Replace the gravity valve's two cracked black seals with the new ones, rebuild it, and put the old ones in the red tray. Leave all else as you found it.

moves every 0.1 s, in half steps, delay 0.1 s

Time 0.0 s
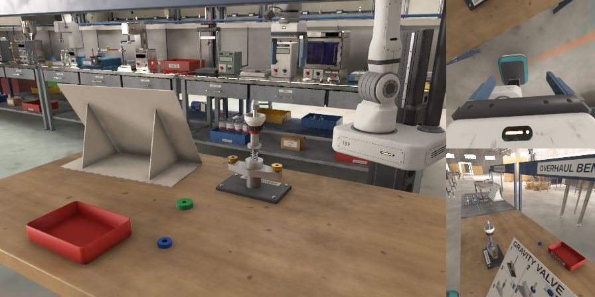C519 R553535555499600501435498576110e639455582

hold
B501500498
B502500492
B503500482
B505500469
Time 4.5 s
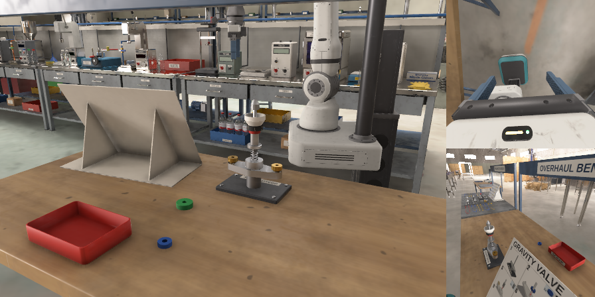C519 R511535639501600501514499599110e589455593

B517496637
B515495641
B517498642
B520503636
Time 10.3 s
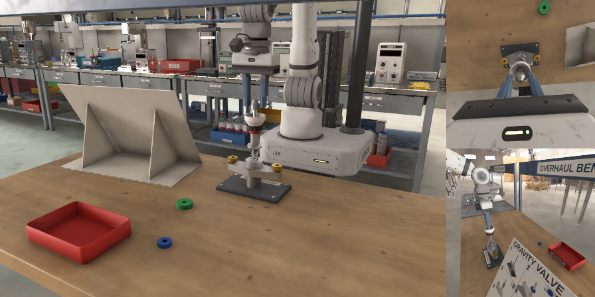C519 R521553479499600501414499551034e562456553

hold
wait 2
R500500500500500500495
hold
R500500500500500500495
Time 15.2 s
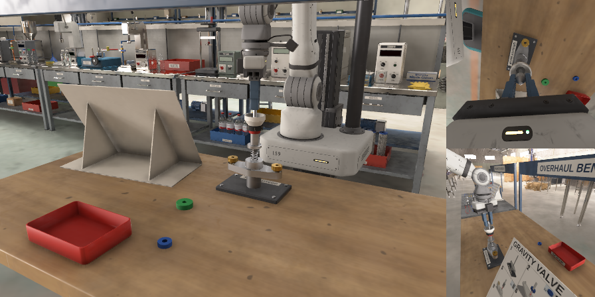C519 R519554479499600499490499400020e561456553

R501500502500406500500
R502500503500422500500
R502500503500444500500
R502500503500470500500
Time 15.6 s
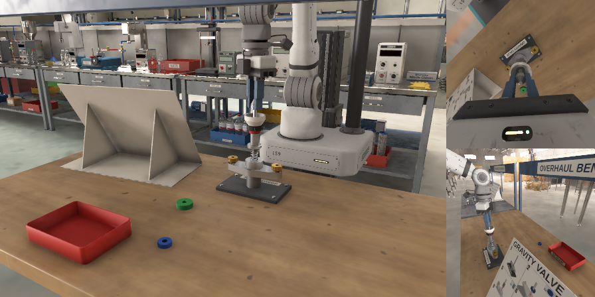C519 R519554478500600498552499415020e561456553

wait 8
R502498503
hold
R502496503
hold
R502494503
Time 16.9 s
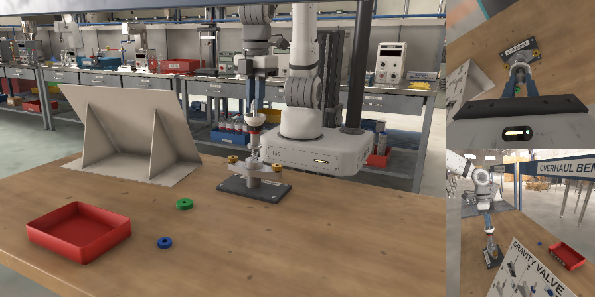C519 R519554478500600498564499423020e562456553

hold
R501498502500500500500
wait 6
R502498503
R502496503
hold
R502494503
R502492503
R502490503
hold
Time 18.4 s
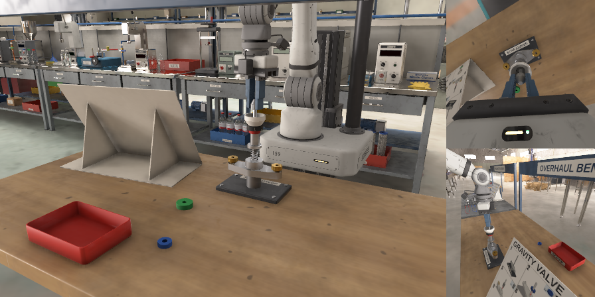C519 R519554478500600498564499423020e562456553

R502488503
R502486503
R502484503
hold
R502482503
R502480503
R502478503
R502498503
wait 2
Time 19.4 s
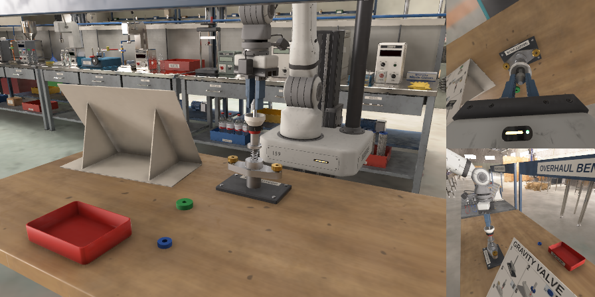C519 R519554478500600498564499423020e562456553

hold
hold
hold
R501500502500500500500
hold
hold
hold
R500500500
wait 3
R500500500500500500515
R500500500500500500510
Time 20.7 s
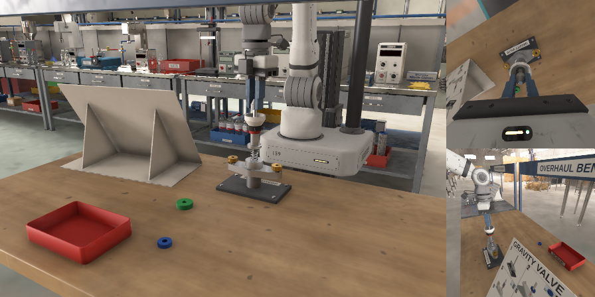C519 R519554478500600498564499423020e561456553

hold
hold
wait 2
R501498502
R501498502502502499500
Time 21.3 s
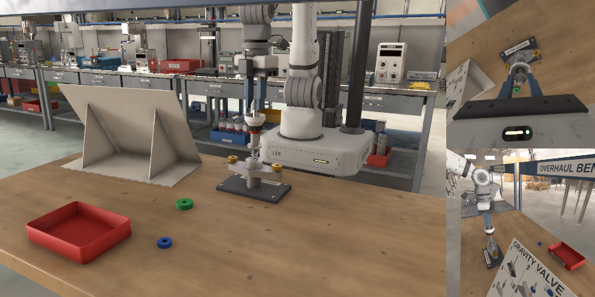C519 R519554478500600498564499423030e561456553

hold
hold
hold
hold
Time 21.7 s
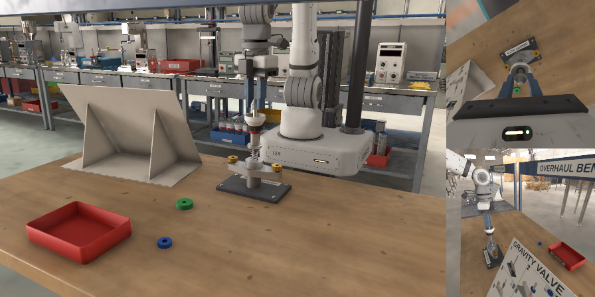C519 R519554478501600499563499423030e561456552

R500500500500522500500
R500500500500548500500
R500498500500576500500
R500498500500596500500
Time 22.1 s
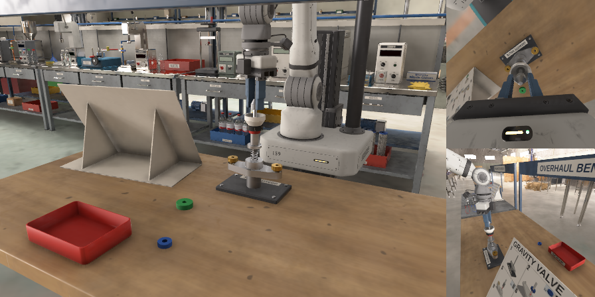C519 R519554478500600499544499410030e561456552

R500500500500608500500
R500500500500610500500
R500500500500610500500
R500500500500610500500
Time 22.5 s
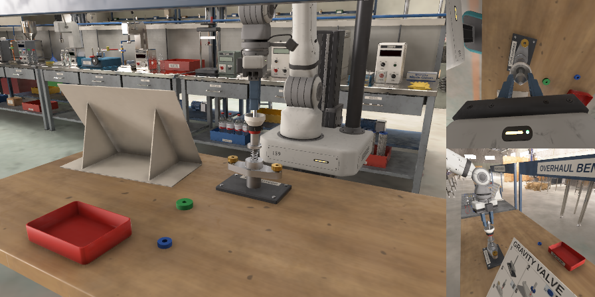C519 R519554479499600499469499405030e561456553

R501500502500610500500
R501500502500610500500
R500500500500610500500
R500500500500610500500
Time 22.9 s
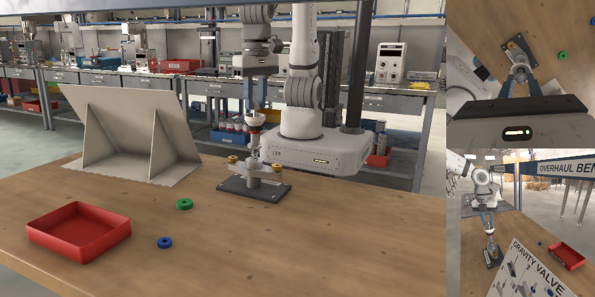C519 R520554479499600500410499456030e562456553

R500500500502610499500
R500498500502610499500
R500500500500610500500
R500500500500610500500
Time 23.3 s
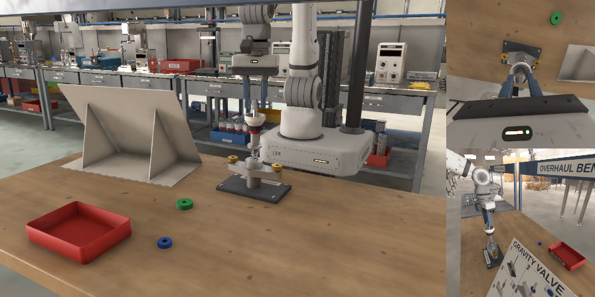C519 R521554479499600501403499524030e561456553

R500500500500610500500
R500500500500610500500
R500500500500610500500
R500498500500610500500
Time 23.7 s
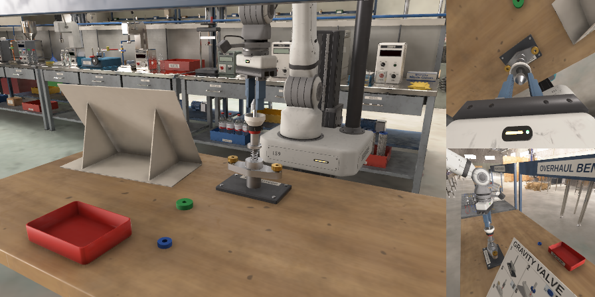C519 R521554478500600501458499591030e561456553

R500498500500610500500
R500500500500610500500
R501500502500610500500
R500500500500610500500
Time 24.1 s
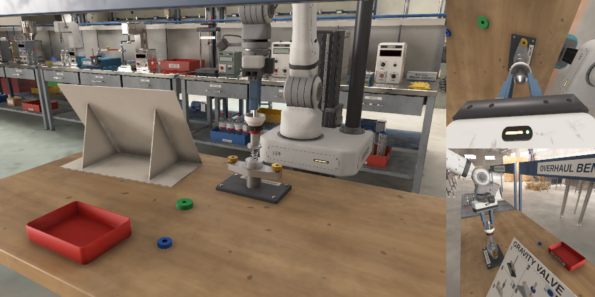C519 R521554478501600501535499593030e561456553

R500500500500610500500
R500500500500610500500
R500500500500612500500
R500498500500608500500
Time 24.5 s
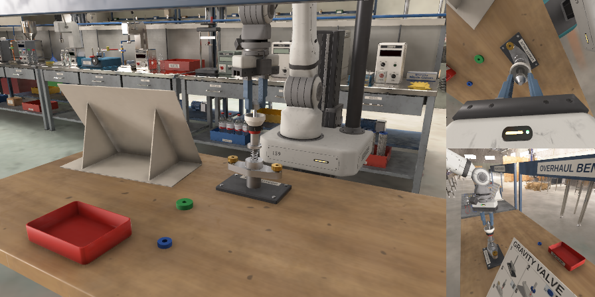C519 R520554477502600500592498540030e561456553

R500500500500588500500
R500500500500564500500
R500500500500534500500
R500500500500512500500
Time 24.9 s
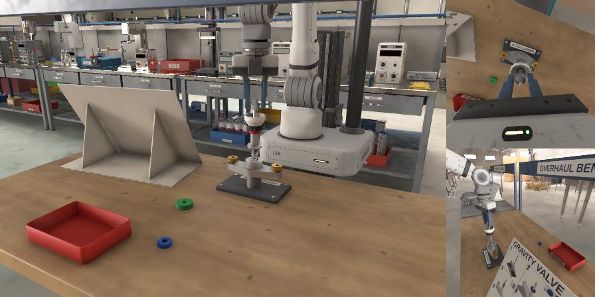C519 R520554477502600499599498483030e561456553

hold
hold
R500498500500500500493
hold
hold
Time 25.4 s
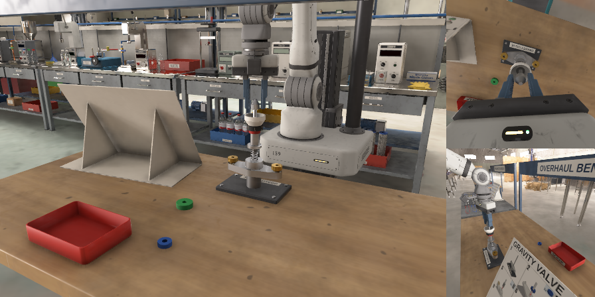C519 R520554477502600499598498481030e561456553

R500500500500500500493
hold
hold
hold
R500500500500500500493
R500500500500500500504
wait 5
R500500500500478500500
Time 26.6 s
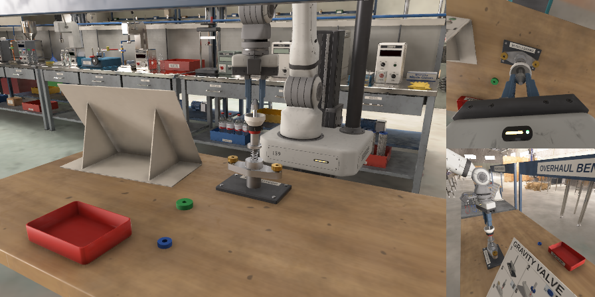C519 R520554477502600499598498481020e561456553

R500500500500452500500
R500500500500422500500
R500500500500402500500
R500500500500392500500
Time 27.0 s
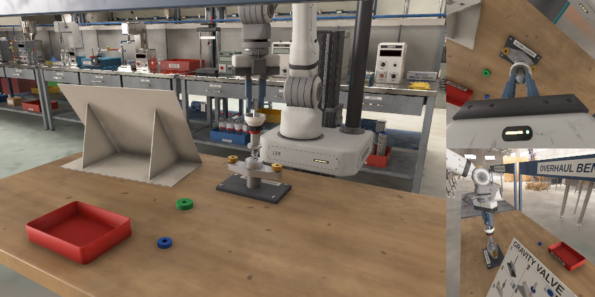C519 R520554477502600500598498522020e561456553

R500500500500390500500
R500500500500390500500
R501500502500390500500
R501500502500390500500
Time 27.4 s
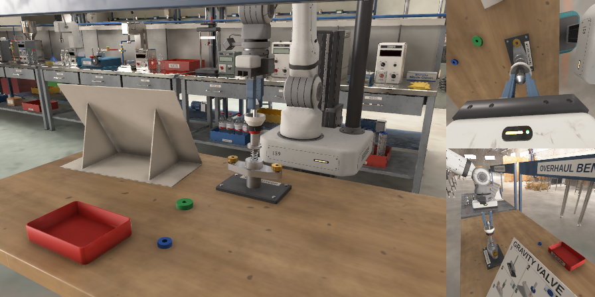C519 R521554477501600501561498579020e561456553

R501500502500390500500
R501500502500390500500
R501500502500390500500
R501500502500390500500
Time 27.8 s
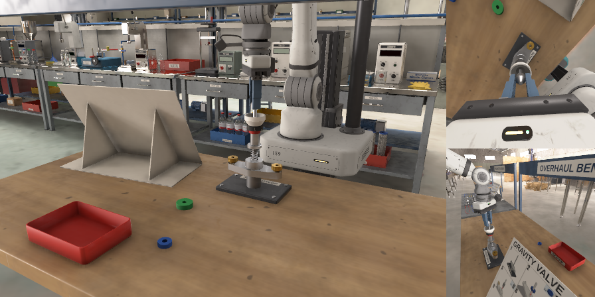C519 R521554478500600502476498597020e561456553

R501500502500390500500
R501500502500390500500
R501500502500390500500
R501500502502390499500
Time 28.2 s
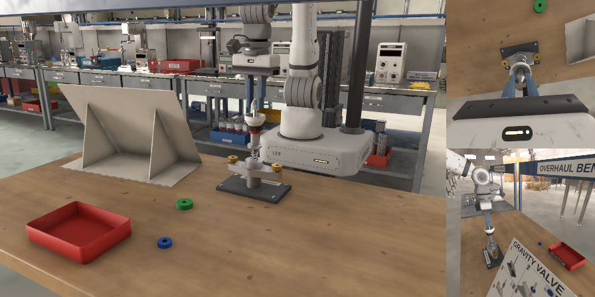C519 R521554479499600501419498559020e562456553

R501500502502390499500
R501500502500390500500
R501500502500388500500
R501500502500388500500
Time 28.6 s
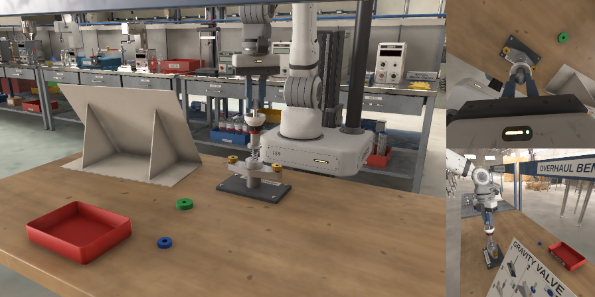C519 R520554479498600500403498474020e562456553

R501500502500390500500
R501500502500390500500
R501500502500390500500
R501500502500390500500
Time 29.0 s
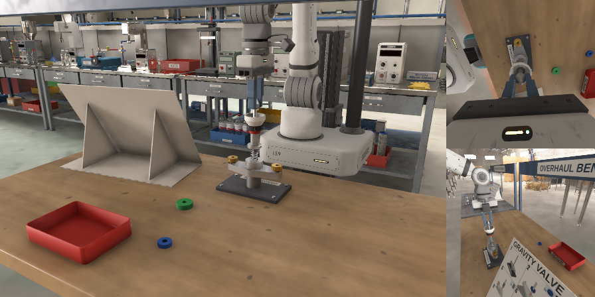C519 R520554479499600499452498412020e562456553

R501500502500390500500
R500500500500390500500
R500500500500394500500
R500498500500412500500
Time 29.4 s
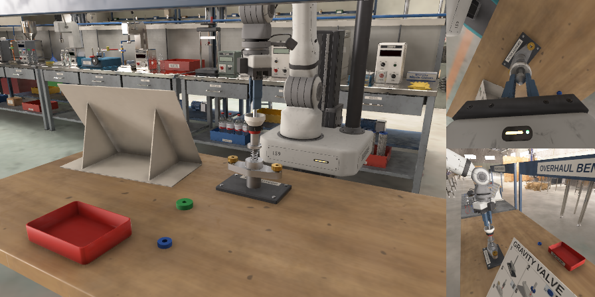C519 R519554478500600498529499404020e562456553

R500498500500436500500
R500498500500464500500
hold
hold
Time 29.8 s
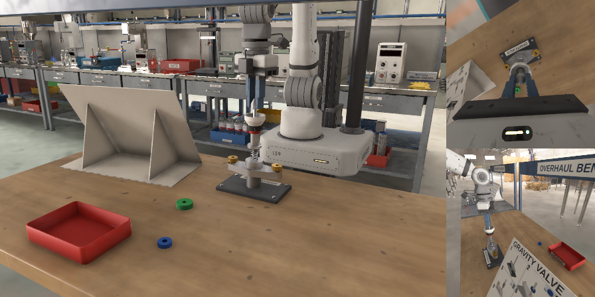C519 R519554478501600499564499423020e562456553

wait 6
R500498500500500500515
R500498500500500500510
hold
R501500502
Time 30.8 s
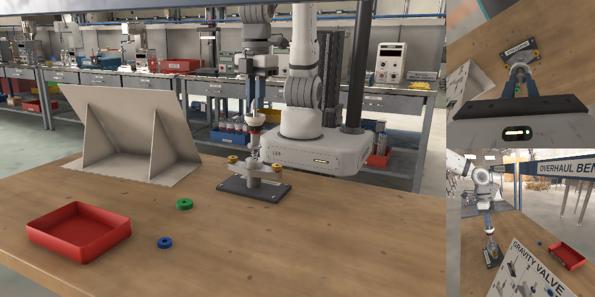C519 R519553478501600498563498423025e562456553

hold
hold
hold
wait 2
R500500500500522500500
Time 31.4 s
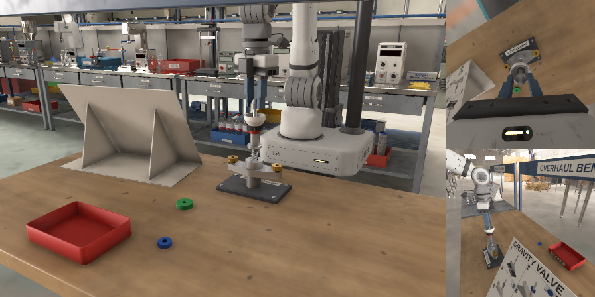C519 R519554478501600499563498423030e562456553

R500500500500548500500
R500500500500576500500
R500500500500598500500
R500500500500608500500
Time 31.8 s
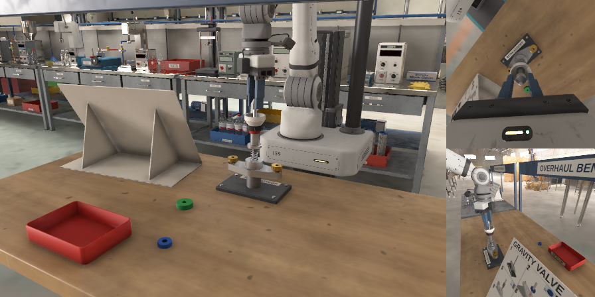C519 R519554478500600498528498404030e562456553

R500500500500610500500
R500500500500610500500
R500500500500610500500
R500500500500610500500
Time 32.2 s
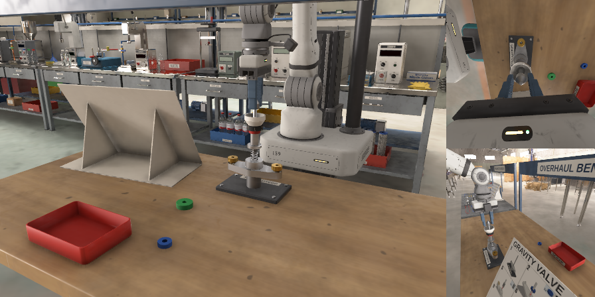C519 R520554479499600499451498413030e562456553

R500500500500610500500
R500500500502610499500
R500500500502610499500
R498500501500610500500
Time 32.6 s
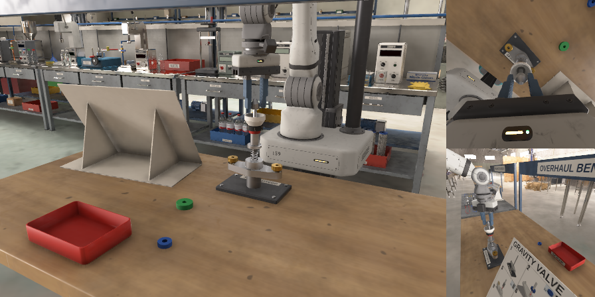C519 R520554479499600500403499475030e562456553

R500498500500610500500
R500498500500610500500
R500500500500610500500
R500502500500610500500
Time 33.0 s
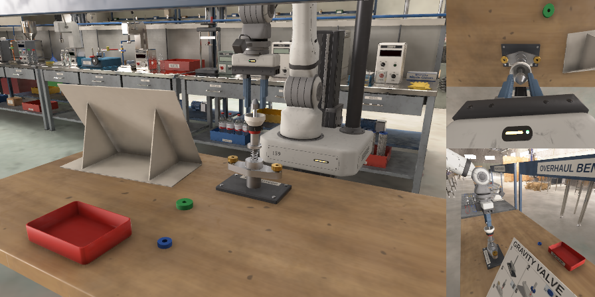C519 R521554479499600501414499551030e561456553

R500500500500610500500
R500500500500610500500
R500500500500610500500
R500500500500610500500
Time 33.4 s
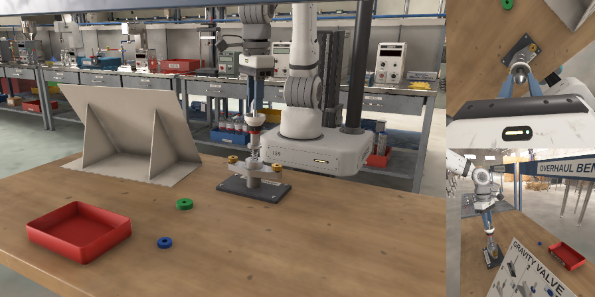C519 R521554478500600502477498597030e561456553

R500500500500610500500
R500500500500610500500
R500498500500610500500
R500498500500610500500
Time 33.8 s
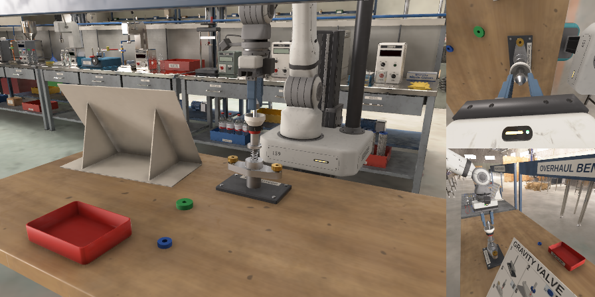C519 R521554477501600501553498585030e561456553

R500500500500610500500
R500500500500610500500
R500500500500606500500
R500500500500588500500
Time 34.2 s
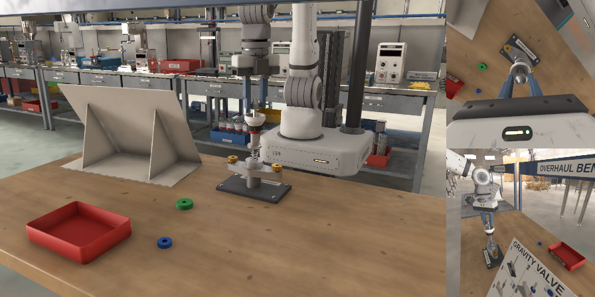C519 R520554477502600500595498530030e561456553

R501500502501564502500
R501500502501536502500
hold
hold
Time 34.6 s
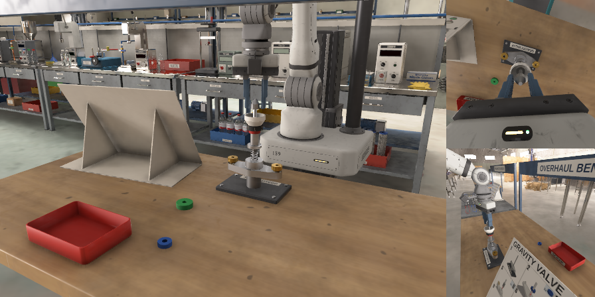C519 R520554477501600500598499481030e561456553

hold
R500500500500500500493
hold
hold
hold
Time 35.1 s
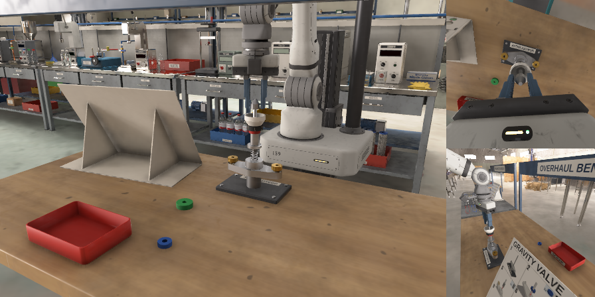C519 R520554477501600500598499481024e561456553

R500498500500500500493
hold
hold
hold
R500498500500500500493
R500498500500500500504
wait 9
R500496500500478500500
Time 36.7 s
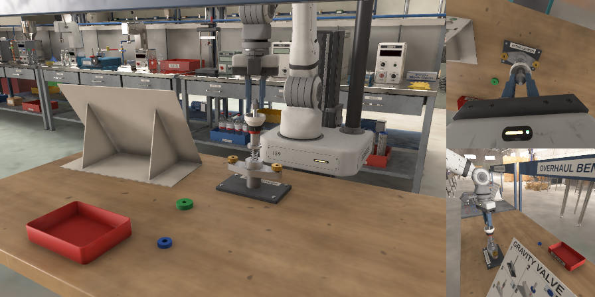C519 R520554477501600500598499481021e561456553

R500496500500452500500
R500496500500424500500
R500496500499402498500
R500496500499392498500
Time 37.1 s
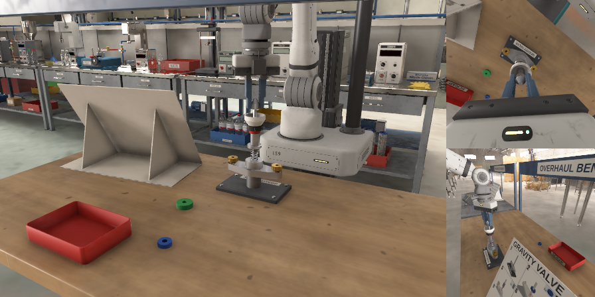C519 R520554477501600500598499522021e561456553

R500496500500390500500
R500496500500390500500
R501496502500390500500
R501496502500390500500
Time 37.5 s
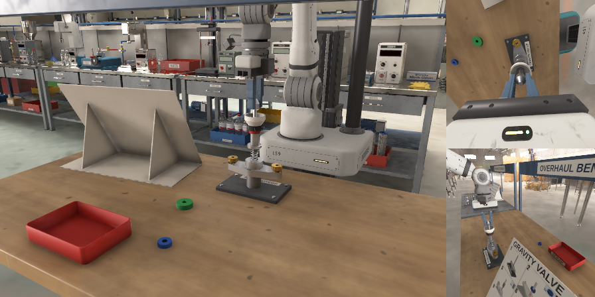C519 R521554477501600501561498579021e561456553

R501496502500390500500
R501496502500390500500
R501496502500390500500
R501496502502390499500
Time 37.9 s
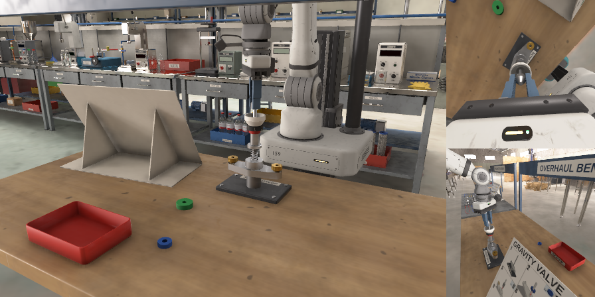C519 R521554478500600501476499597021e562456553

R501496502502390499500
R501496502500388500500
R501496502500388500500
R501496502500390500500
